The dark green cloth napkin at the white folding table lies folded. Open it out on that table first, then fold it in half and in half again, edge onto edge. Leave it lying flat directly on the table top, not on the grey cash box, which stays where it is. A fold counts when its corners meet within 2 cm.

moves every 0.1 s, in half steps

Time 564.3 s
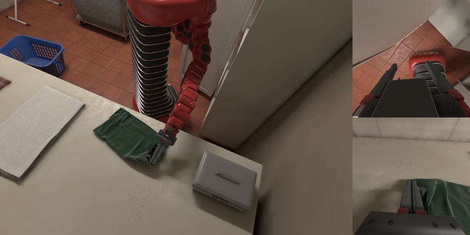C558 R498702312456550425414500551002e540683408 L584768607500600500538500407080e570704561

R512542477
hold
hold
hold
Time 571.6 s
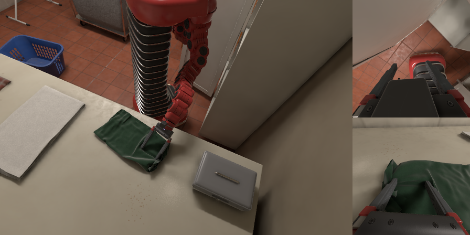C558 R493712327451556433421504561078e532692418 L585768607500600500538500407080e570704561

R512500491500500498500
hold
hold
R498500500
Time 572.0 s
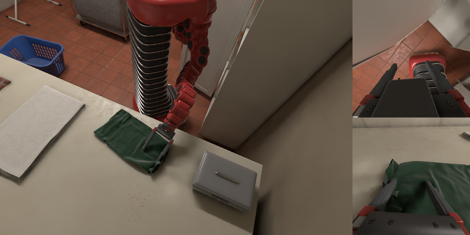C558 R495712325452556433421504561080e534691417 L584768607500600500538500407080e570704561

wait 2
R496484501
R496468501
R496454501
R496450503
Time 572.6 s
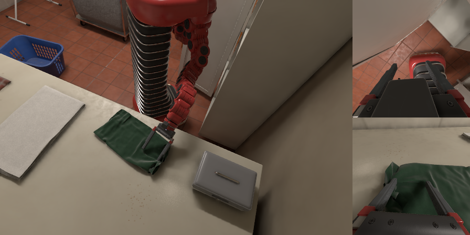C558 R495709325452557433421504561080e534689416 L584768607500600500538500407080e570704561

R498462502
hold
R498488500
hold
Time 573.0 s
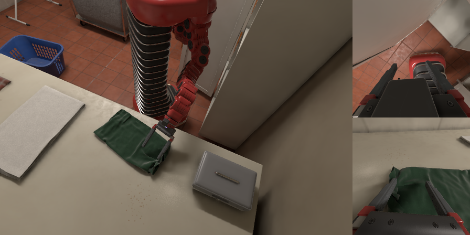C558 R495704325452557433421504561080e535686415 L584768607500600500538500407080e570704561

hold
hold
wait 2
R496494503500500500460
R495490503500500500460
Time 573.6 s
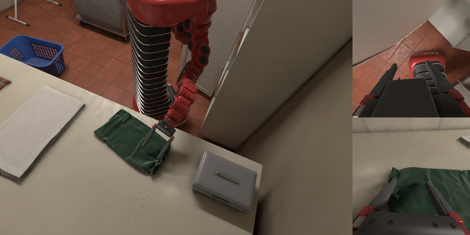C558 R495704325452557433421504561080e535686415 L584768607500600500538500407080e570704561

R493486504500500500460
R493486504500500500460
R495490503500500500460
R496494503500500500460
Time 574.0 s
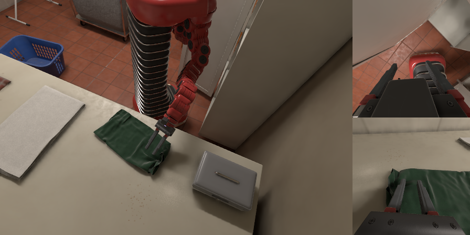C558 R494702325452556433421504561024e534685415 L584768607500600500538500407080e569704561

R498496502500500500469
hold
hold
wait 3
R509510484496502501500
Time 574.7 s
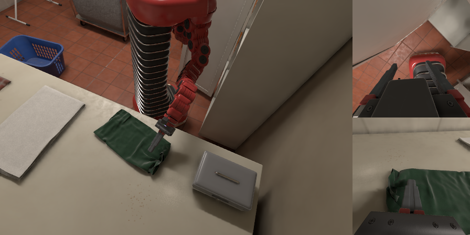C558 R494702326452556433421504561000e534685415 L584768607500600500538500407080e570704561

R518524470494502501500
R522542469
R518548478
R508540490
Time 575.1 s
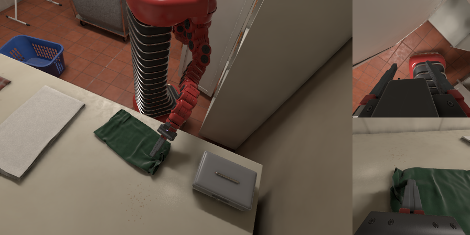C558 R496706322451555433421505561000e539687413 L585768607500600500538500407080e570704561

hold
R498510500
hold
hold
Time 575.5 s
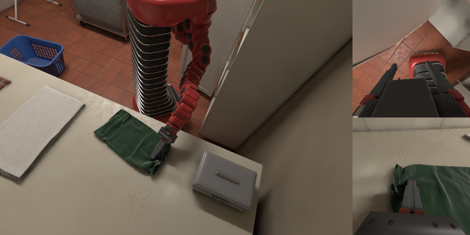C558 R497710321451554432421505561000e539689414 L584768607500600500538500407080e570704561

hold
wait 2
R498500500
R498504500
R498506500
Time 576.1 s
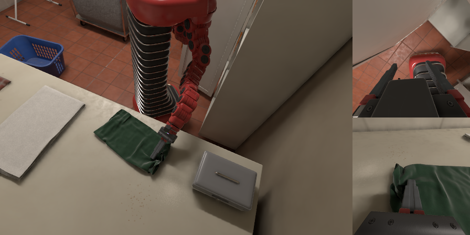C558 R497711321451554432421505561000e539689414 L584768607500600500538500407080e570704561

R500508502
R500506502
R500506502
R498508500
